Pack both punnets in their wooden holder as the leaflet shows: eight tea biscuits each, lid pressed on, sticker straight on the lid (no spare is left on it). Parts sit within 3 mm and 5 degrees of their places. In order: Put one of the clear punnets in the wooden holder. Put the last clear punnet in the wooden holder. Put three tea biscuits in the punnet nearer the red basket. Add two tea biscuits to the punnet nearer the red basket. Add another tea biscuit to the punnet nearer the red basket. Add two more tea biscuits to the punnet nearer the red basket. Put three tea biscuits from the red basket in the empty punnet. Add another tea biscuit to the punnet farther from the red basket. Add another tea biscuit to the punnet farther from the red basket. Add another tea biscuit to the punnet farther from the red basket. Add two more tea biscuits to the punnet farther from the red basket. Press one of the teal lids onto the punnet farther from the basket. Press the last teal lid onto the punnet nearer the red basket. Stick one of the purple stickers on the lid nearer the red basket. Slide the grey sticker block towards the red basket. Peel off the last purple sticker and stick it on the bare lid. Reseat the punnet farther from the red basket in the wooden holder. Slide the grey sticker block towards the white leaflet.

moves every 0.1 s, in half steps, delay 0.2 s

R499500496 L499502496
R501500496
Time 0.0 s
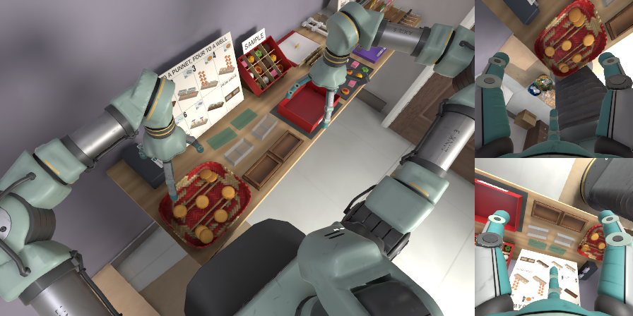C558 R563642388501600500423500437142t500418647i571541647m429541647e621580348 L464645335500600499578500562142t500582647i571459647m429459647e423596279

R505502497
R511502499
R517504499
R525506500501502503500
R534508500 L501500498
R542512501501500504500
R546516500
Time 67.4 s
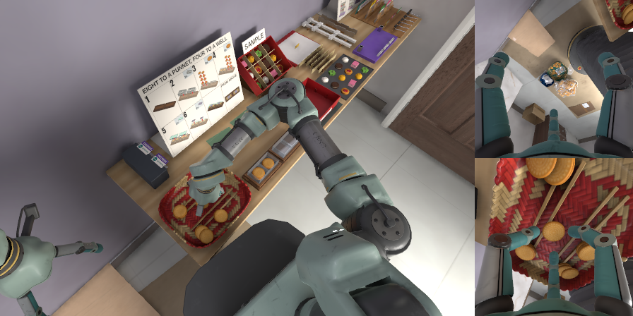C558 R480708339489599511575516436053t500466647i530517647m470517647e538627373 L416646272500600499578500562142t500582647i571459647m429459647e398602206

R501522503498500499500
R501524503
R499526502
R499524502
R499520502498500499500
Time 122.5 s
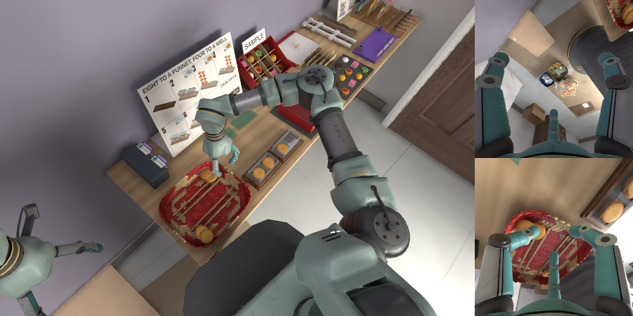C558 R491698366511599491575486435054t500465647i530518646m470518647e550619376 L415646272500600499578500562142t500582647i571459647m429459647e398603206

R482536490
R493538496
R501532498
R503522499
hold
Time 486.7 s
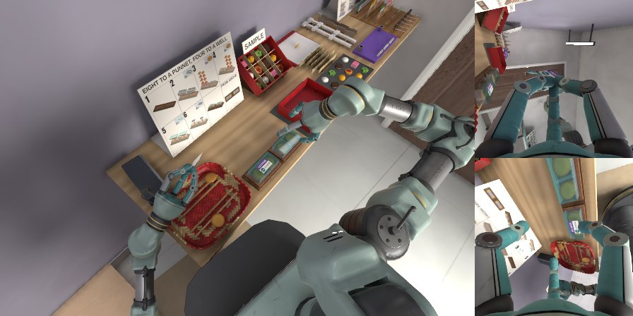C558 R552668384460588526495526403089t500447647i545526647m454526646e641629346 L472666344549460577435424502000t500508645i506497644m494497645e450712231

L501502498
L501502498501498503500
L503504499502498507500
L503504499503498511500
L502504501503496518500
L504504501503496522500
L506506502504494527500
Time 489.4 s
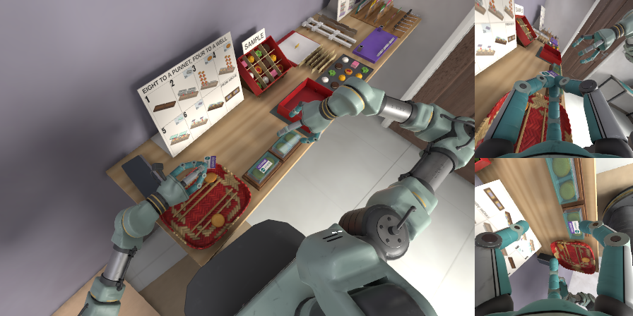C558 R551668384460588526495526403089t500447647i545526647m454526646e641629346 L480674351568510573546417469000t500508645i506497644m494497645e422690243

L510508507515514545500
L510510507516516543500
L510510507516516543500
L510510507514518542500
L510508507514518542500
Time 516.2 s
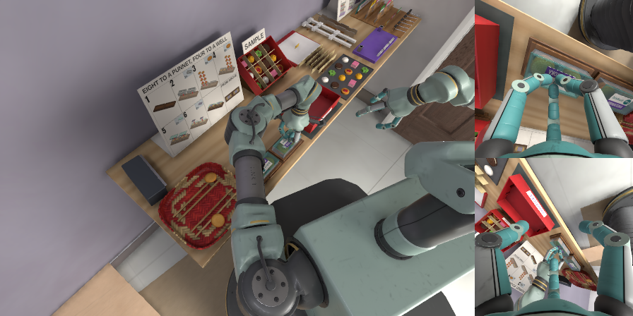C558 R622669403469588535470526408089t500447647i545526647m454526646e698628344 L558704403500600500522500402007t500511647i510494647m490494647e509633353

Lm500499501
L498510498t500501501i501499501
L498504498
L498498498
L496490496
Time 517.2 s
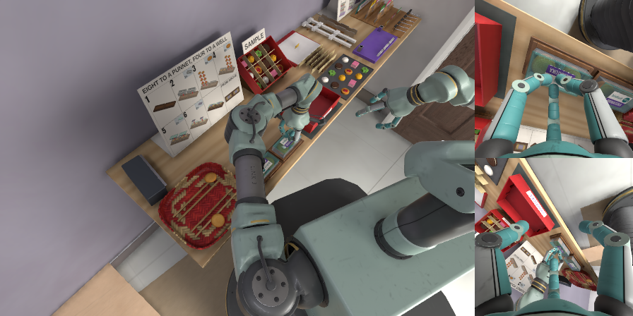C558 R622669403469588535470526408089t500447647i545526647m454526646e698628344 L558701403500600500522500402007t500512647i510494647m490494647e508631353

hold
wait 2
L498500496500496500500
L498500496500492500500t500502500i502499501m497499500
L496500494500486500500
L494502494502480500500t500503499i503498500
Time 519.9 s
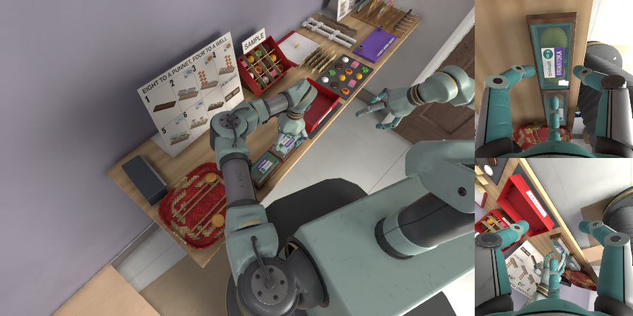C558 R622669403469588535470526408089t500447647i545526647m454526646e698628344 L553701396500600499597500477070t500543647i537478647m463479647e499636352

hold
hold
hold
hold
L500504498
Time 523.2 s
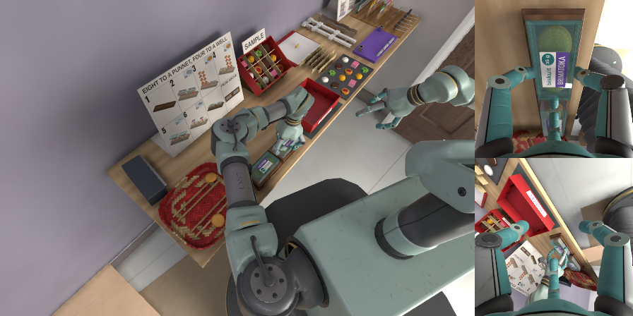C558 R622669403469588535470526408089t500447647i545526647m454526646e698628344 L553708396500600499598500480061t500539646i533480646m467481646e499640351

L498480498
L496482500
L490486506
L481490513
L469494523
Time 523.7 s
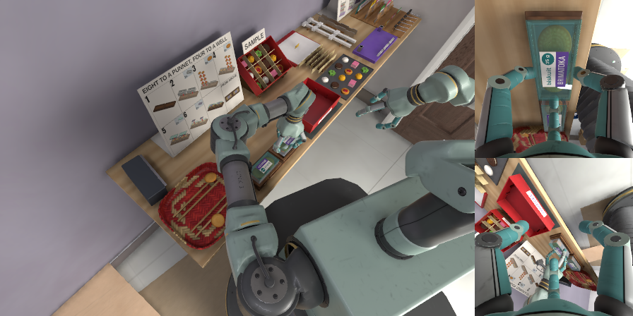C558 R622669403469588535470526408089t500447647i545526647m454526646e698628344 L553705397500600499598500480061t500539646i533480646m467481646e499638351

L461498528
L452500538
L446500541e498502500
L440498545502500500500
L436500543
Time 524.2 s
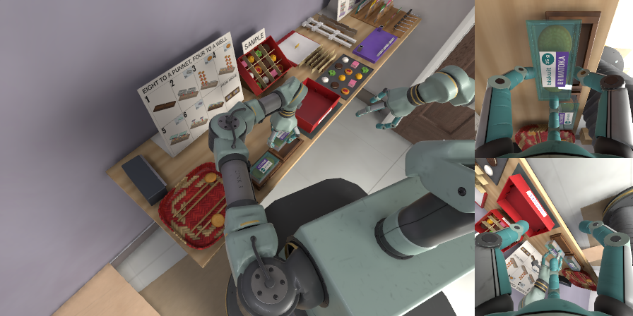C558 R622669403469588535470526408089t500447647i545526647m454526646e698628344 L545704403500600499598500480061t500539646i533480646m467481646e498637351

L430500537i491507497m509504498
L427504529
L423508520
L421510514
L423510510
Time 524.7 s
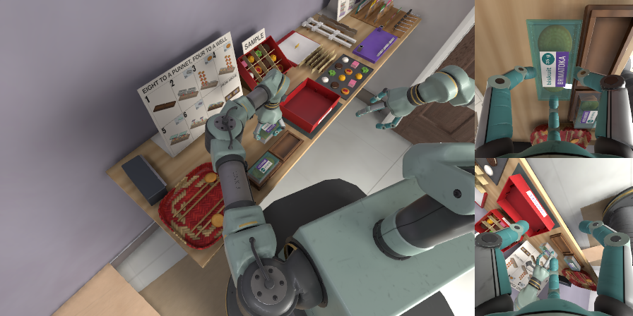C558 R622669403469588535470526408089t500447647i545526647m454526646e698629344 L532704410500600499598500480061t500539646i533481646m468481646e495637351

L430510507
L440510503
L452510502
L464508500
L474508501
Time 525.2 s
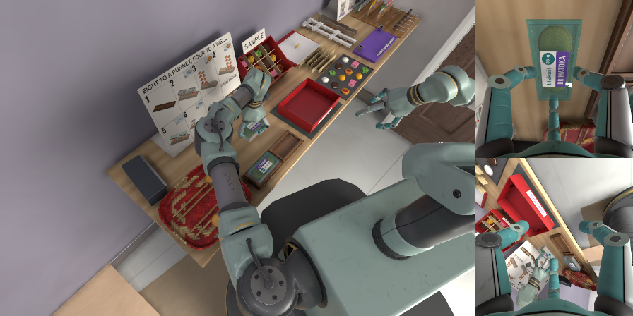C558 R622669403469588535470526408089t500447647i545526647m454526646e698629344 L518706413500600499598500480061t500539646i533481646m468481646e489638349

L482510499
L488512497
L492514498
L494514498
L496514498
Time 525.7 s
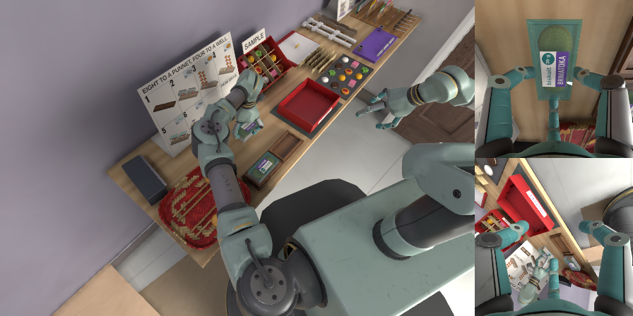C558 R622669403469588535470526408089t500447647i545526647m454526646e698629344 L515708413500600499598500480061t500539646i533481646m468481646e487639349

L498514496
L498514496
L498512496
L498510498i490506497m508506498
hold
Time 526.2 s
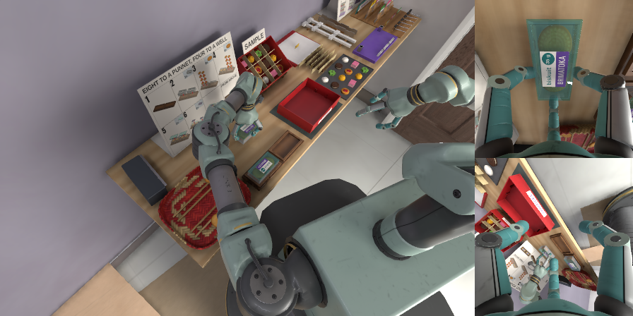C558 R622669403469588535470526408089t500447647i545526647m454526646e698629344 L514711413500600499598500480061t500539646i533481646m468481646e488640348

hold
L500500496
hold
L500500496
Lt500494499i493505498m507503499
Lt500498500i498502500m502501500
Lt500501500i501500500m499500500
Lt500502500i502499500m498499500
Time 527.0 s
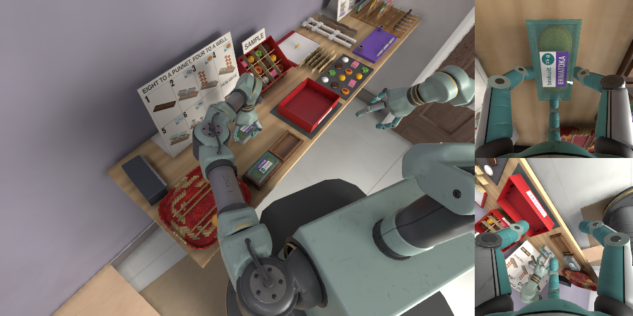C558 R622669403469588535470526408089t500447647i545526647m454526646e698629344 L514712413500600499598500480061t500540646i533481646m467481646e488641348

hold
hold
Lt500504500i503498500m497498500
Lt500508500i508496500m492495500
hold
hold
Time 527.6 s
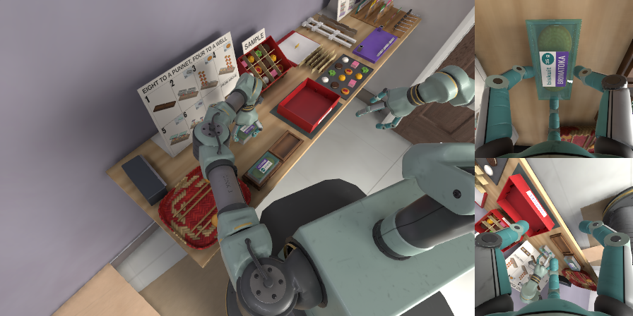C558 R622669403469588535470526408089t500447647i545526647m454526646e698629344 L514711413500600499598500480069t500544646i536479646m464480646e488641348

Lm497498500
hold
Lt500503500i503498500m497498500
L498502496500504500500
L496502496500508500500t500504500i503498500m497498500
L492504494500518500500t500509500i508495500m492495500
L488504493500528500500t500503500i503498500m497498500
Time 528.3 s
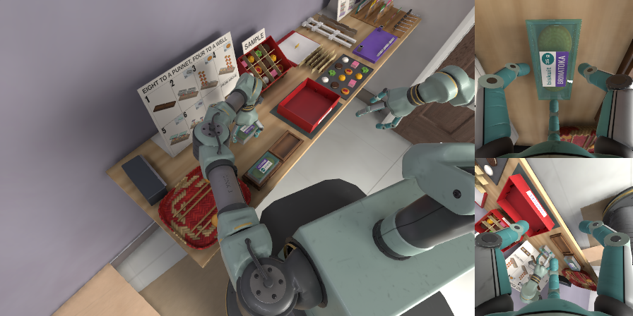C558 R622669403469588535470526408089t500447647i545526647m454526646e698629344 L514712413500600499598500479088t500552646i545474646m455474646e488641348

L484504493500534500500t500510500i509495500m491495500
L484504493500536500500t500503500i503498500m497498500
L486502495500530498500t500510500i509495500m491495500
L490502496500522498500t500509500i508495500m492495500
hold
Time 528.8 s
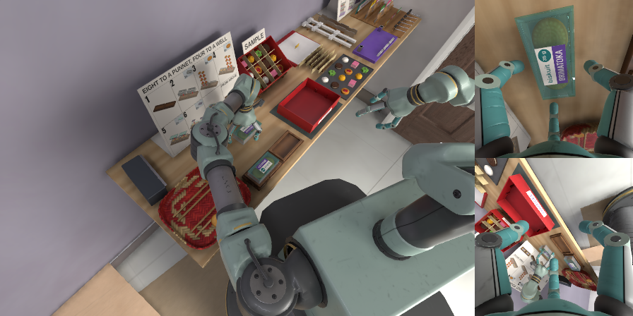C558 R622669403469588535470526408089t500447647i545526647m454526646e698629344 L512712413499600499592500461107t500562647i553469646m447469647e486641348

L502502500i504498500
L531502517
L560502537
L568500541
L559500533
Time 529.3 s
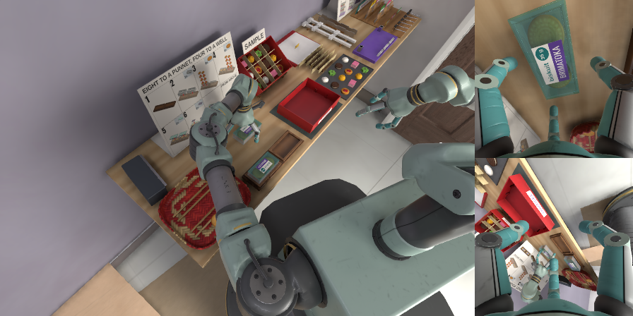C558 R622668403469588535470526408089t500447647i545526647m454526646e698629344 L513712414500600499589499454124t500570647i561465647m440465647e492641350

L543500524
L535500518
L529500511502500500500e634508500
R498500498 L522500505e610506497
L512500497e570502497
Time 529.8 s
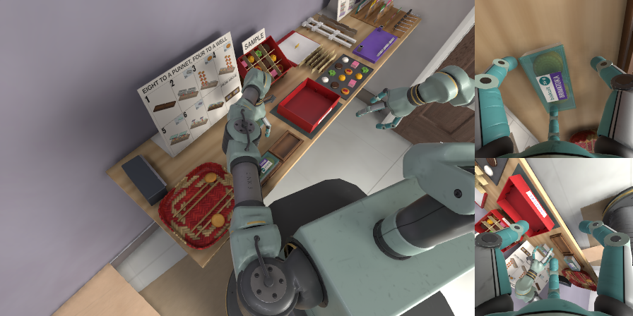C558 R622669403469588535470526408089t500447647i545526647m454526646e698629344 L524712421500600499589499454125t500570647i561465647m439465647e514643352

Le530502495
hold
hold
hold
hold
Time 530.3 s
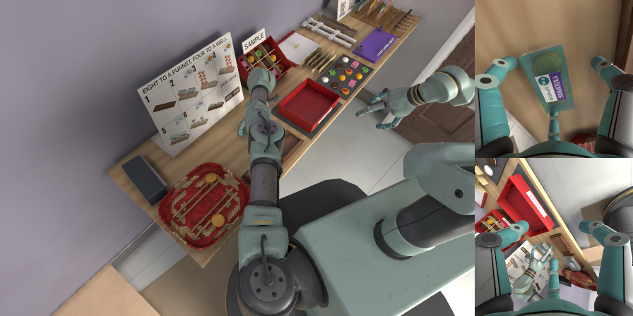C558 R622669403469588535470526408089t500447647i545526647m454526646e698629344 L526712422500600499589500454125t500570647i561465647m439465647e524643352

hold
hold
L496500492500498500500t500498500i499500500m501501500e464496502
L494500490500494500500t500495500i496502500m504502500e436494501
L491500484500490500500t500495500m504503500e420492502
L489500479500484500500t500492500i493504500m507504500e422494500
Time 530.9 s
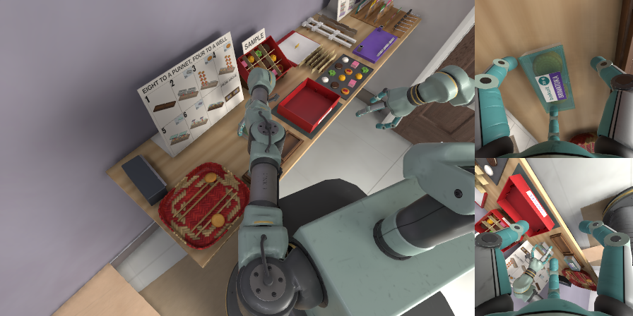C558 R622669403469588535470526408089t500447647i545526647m454526646e698629344 L526712423500600500589500455124t500570647i561465647m439465647e520643352

L487496477500476500500t500492500i496503500m505503500e430494497
L485496477500472500500t500492500i493504500m507504500e438496493
L485496477500472500500t500494500e450494496
L485496481500474500500t500495500m505503500e462494496
Re498494504 L487498483500480500500t500496500i496503500m505503500e474496497
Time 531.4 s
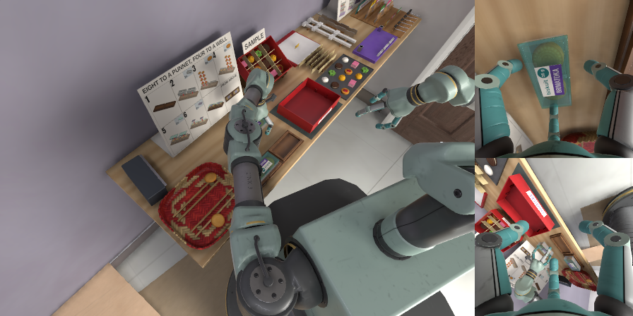C558 R622669403469588535470526408089t500447647i545526647m454526646e698629344 L524712420500600500594500465106t500559647i554469647m447469646e507642352

L491498488500486498500t500501500i496503500
L494498492500492498500t500501500i496502500
Lt500499500
Lt500499500i497501500m503502500
Lt500495500i492504500m508505500
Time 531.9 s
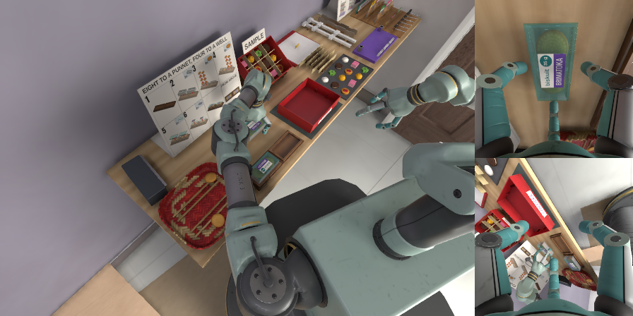C558 R622669403469588535470526408089t500447647i545526647m454526646e698629344 L522711418500600500598500478093t500556647i547473647m453473646e500641351

Li496503500m504503500
Lt500496500
Lt500499500i498501500m502501500
Lt500496499i493504499m507504499
Lt500495500i496502500m503502500
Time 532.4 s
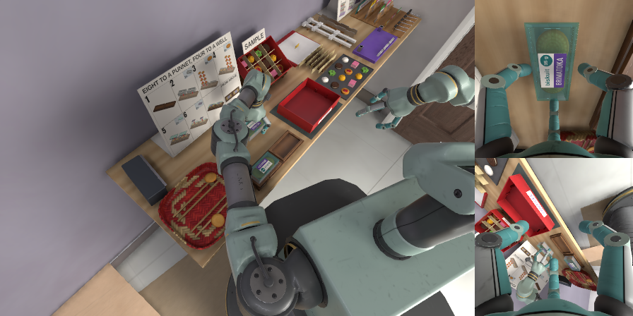C558 R622669403469588535470526408089t500447647i545526647m454526646e698629344 L522711418500600500598500479082t500550647i542476647m459477646e500641351

Lt500495500i498501500
Lt500499500i498501500m502500500
Lt500496500i493504499m508504499
Lt500492499i488507498m512507498
Lt500491499i488507498m512507498
Lt500491499i489506498m510506498
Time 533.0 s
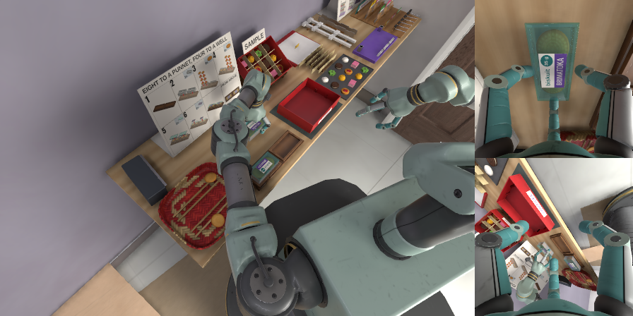C558 R622669403469588535470526408089t500447647i545526647m454526646e698629344 L522711418500600500598500479070t500545646i536479646m464479646e500641351

Lt500499501i500500501m500500501
Lt500496500i496503500m505502500
Lt500492499i491506498m509505498
Lt500490498i488507497m512506497
Lt500491498m511506497
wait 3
L498498496
L498494496
L498490496
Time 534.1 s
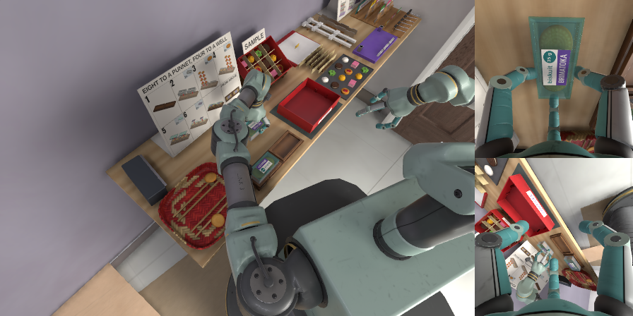C558 R622669403469588535470526408089t500447647i545526647m454526646e698629344 L522711418500600500598500479059t500541647i531481646m469482646e500641351

L500484494
L504482492
L508482490500498500500
L515484487
L521486483
